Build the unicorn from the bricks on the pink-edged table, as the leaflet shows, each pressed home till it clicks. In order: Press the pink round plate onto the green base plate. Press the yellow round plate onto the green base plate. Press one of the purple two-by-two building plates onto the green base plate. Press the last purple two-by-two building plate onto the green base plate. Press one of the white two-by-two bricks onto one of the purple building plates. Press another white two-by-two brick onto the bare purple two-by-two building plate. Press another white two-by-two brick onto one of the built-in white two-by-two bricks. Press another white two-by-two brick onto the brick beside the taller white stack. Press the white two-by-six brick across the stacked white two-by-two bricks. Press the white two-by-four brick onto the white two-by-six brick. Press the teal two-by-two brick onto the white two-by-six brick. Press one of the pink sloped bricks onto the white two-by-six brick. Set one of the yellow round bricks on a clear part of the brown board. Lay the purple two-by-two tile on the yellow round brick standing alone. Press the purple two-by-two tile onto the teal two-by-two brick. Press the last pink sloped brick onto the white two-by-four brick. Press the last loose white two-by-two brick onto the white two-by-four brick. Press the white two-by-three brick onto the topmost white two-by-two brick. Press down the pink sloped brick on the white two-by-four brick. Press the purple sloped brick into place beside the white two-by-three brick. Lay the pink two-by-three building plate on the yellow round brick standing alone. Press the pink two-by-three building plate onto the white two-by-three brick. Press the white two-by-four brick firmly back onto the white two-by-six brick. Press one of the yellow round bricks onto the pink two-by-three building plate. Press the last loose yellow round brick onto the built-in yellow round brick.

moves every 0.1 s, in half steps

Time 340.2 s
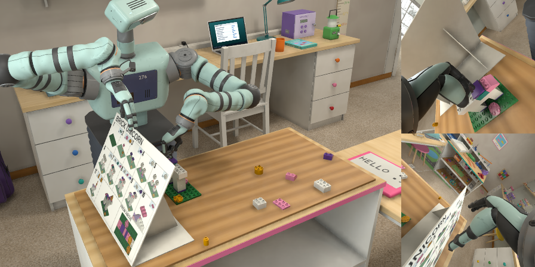C526 R444615509502600498546497411081t513490603i518589604m503589605e357579527 L469667546500600500585500552000t518463567i515460604m505463563e540638606

L500514500
L498514501
L500514503
L501518502
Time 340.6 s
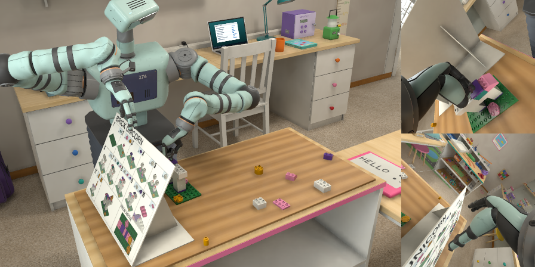C526 R443615509502600498546497411081t513490603i518589604m503589605e357579527 L469669546500600499585500552000t518463567i515462604m505463563e540639607

L501518502
Li500498501
L504510505
L504500505
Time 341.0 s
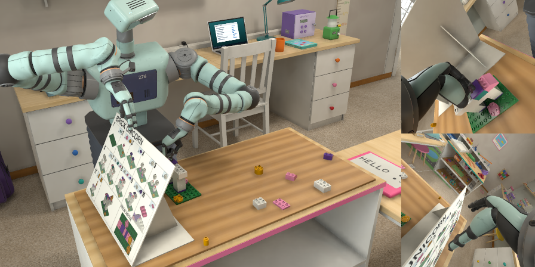C526 R443615509502600498546497411081t513490603i518589604m503589605e357579527 L469669546500600500585500552000t518463567i515462604m505463563e540639607

L501488504i499497501
L501474504500500500500i499496501
L500468503i499498500
L497472503i500499500
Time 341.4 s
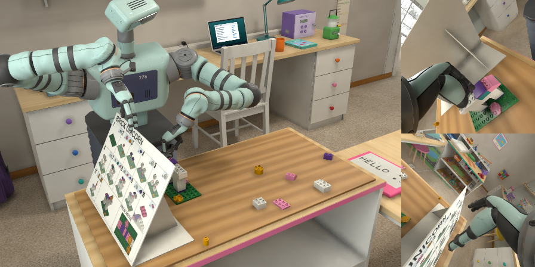C526 R444615509502600498546497411081t513490603i518589604m503589605e357579527 L469664546500600500585500553000t518463567i515461604m505463563e541636606

L497482503
Li500499501
L501496502
hold
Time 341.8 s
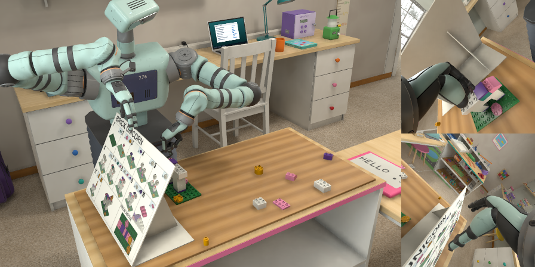C526 R444615509502600498546497411081t513490603i518589604m503589605e357579527 L469663546500600500585500552000t518463567i515460604m505463563e541635606

hold
L503488513500502500500
L509474526500506500500
L517460548500514500500
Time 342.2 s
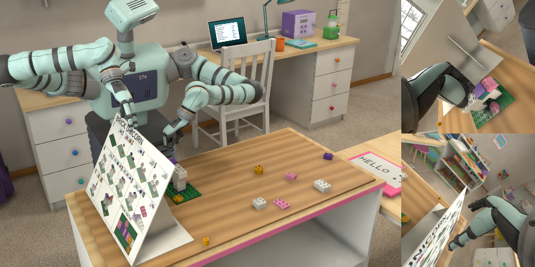C526 R444615509502600498546497411081t513490603i518589604m503589605e357579527 L471659550500600500587500549000t518463567i515460605m505463563e542633607

L524452569500522503500
L529448581500528503500e532478551
L531450584501530502500
L529458575503528503500
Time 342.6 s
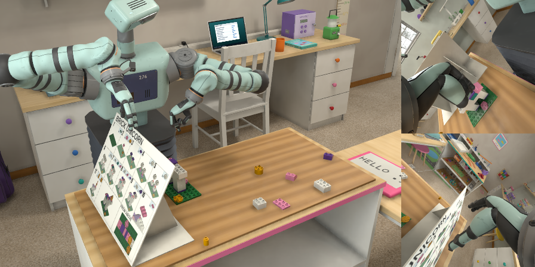C526 R444615509502600498546497411081t513490603i518589604m503589605e357579527 L476650565499600498594502533000t518463567i515460605m505463563e550627618

L523466564503522503500
L515476545503514500500
L509486529
L504492515
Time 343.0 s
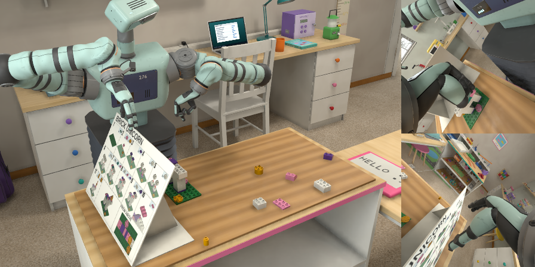C526 R444615509502600498546497411081t513490603i518589604m503589605e357579527 L480645575498600499597502523000t518463567i515460605m505463563e553623627

L501496504501502502500
hold
hold
hold
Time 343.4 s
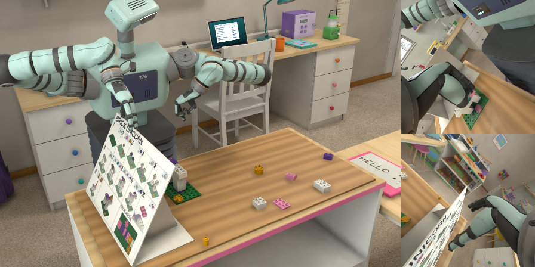C526 R444615509502600498546497411081t513490603i518589604m503589605e357579527 L480645575497600500597503522000t518463567i515460605m505463563e553623627

B499496503
B497490508
B494483514
B492476520
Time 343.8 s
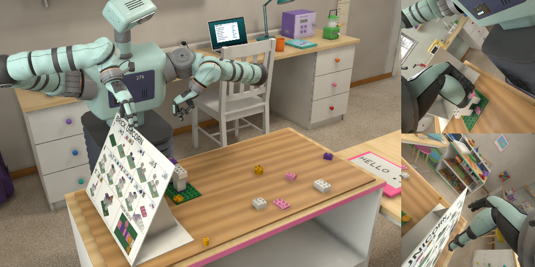C526 R443615509501600498549497413081t513490603i518589604m503589605e355579525 L477645576497600500597503525000t518463567i515460605m505463563e549623629

B491469526
B489462531
B487456535
B486451540
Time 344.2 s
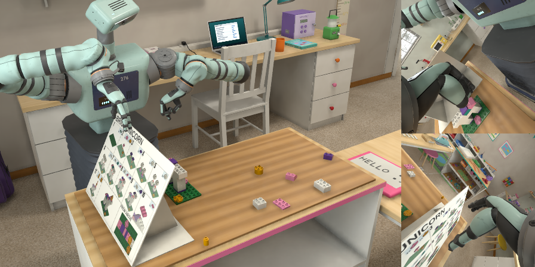C526 R438615508502600498557497418081t513490603i518589604m503589605e350579516 L465645579497600499594503535000t518463567i515460605m505463563e533623638

B485447544
B483442547
B482438550
B482435553
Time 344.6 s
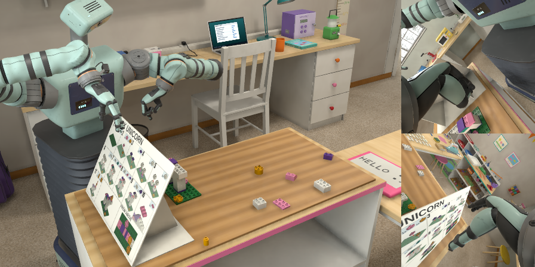C526 R431615507502600498569497428081t513490603i518589604m503589605e343579502 L447645580497600499588503548000t518463567i515460605m505463563e507623649

B482434554
B482433555
B481432556
B481432555
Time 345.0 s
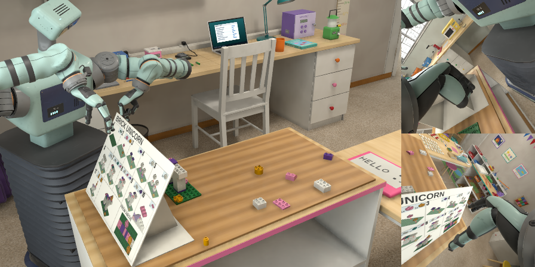C526 R423615503502600499580497440081t513490603i518589604m503589605e338579484 L428645578497600499578503562000t518463567i515460605m505463563e475623656

B482433554
B482436552
B482438551
B484441548
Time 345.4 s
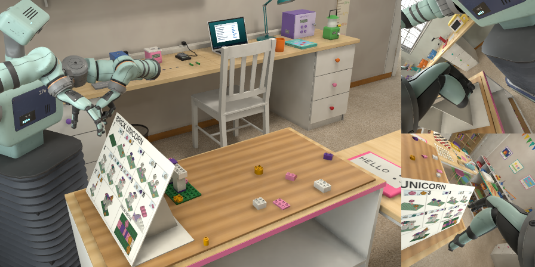C526 R416615498503600499589497454081t513490603i518589604m503589605e336579466 L409645573498600498567503574000t518463567i515460605m505463563e442623658

B485446544
B486451540
B487456536
B489462531
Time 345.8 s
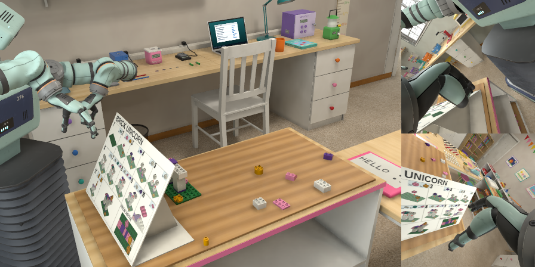C526 R412615494503600499594497465081t513490603i518589604m503589605e336579452 L396645568498600498558503582000t518463567i515460605m505463563e418623655

B490469526
B492475521
B495482515
B497489509
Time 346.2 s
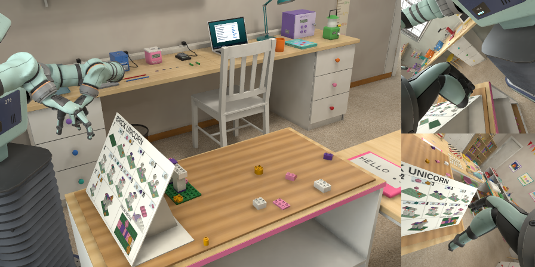C526 R410615492503600500595497470081t513490603i518589604m503589605e337579444 L389645565498600498553502585000t518463567i515460605m505463563e405623653

hold
B500497502
B500494505
B500489509
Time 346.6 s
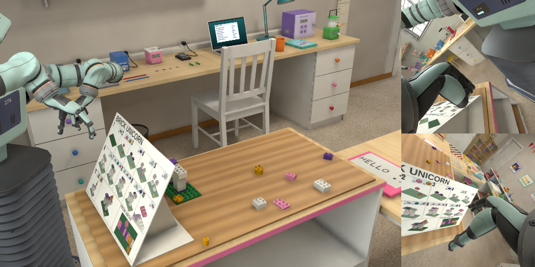C526 R411615493503600499596497472081t513490603i518589604m503589605e338579443 L389645565498600498552503585000t518463567i515460605m505463563e403623652

B500485512
B500480516
B500476520
B501472523
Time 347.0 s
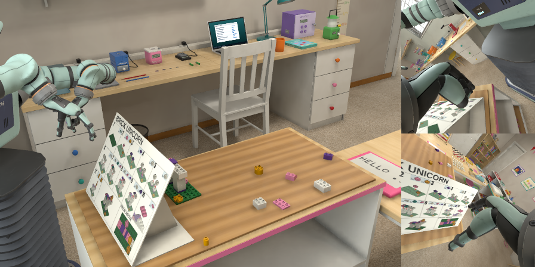C526 R412615489503600500597497477081t513490603i518589604m503589605e341579436 L386645560498600498547503588000t518463567i515460605m505463563e396623649

B501468526
B501463530
B501460533
B501456536
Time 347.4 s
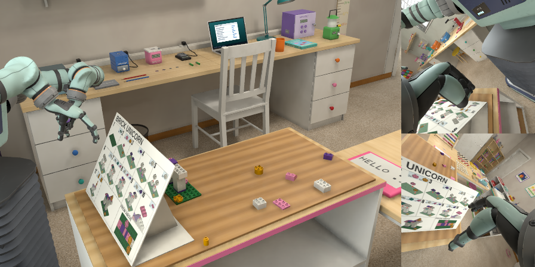C526 R415615484503600500599497486081t513490603i518589604m503589605e349579425 L382645552499600498539503592000t518463567i515460605m505463563e384623642

B502453539
B502449542
B502446544
B502443546
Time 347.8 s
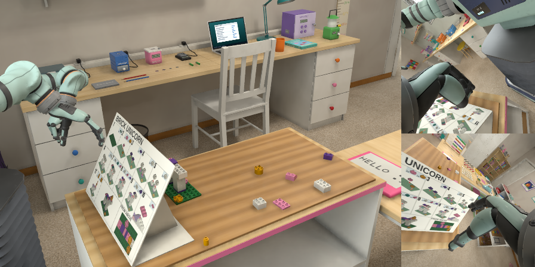C526 R419615478503600500600497499081t513490603i518589604m503589605e361579411 L378645541499600497526503596000t518463567i515460605m505463563e369623631

B503440549
B503438551
B503436553
B503433554
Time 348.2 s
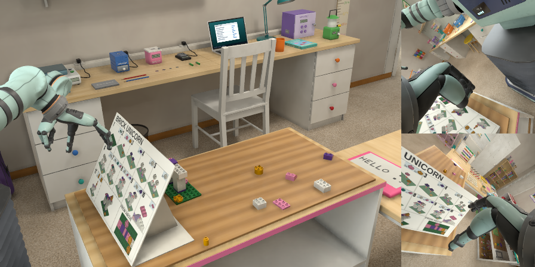C526 R426615471503600501599497515081t513490603i518589604m503589605e379579396 L375645527499600497510503599000t518463567i515460605m505463563e352623615

B504431556
B504430557
B504429558
B504428560
